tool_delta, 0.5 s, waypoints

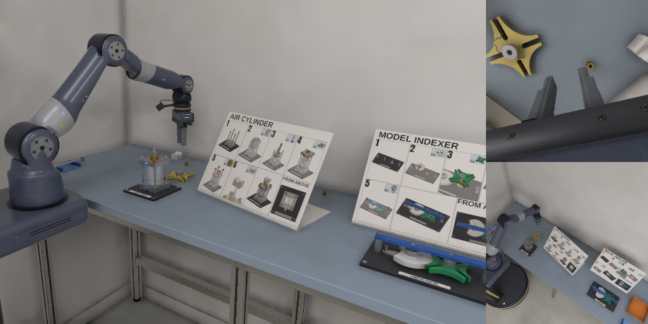R -224 406 1552, -1 100 -1, -45 0 89, 32. Base. Camera 523, 1 30 96, 100 -5 0

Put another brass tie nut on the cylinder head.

R468542541499500460500 B500500500
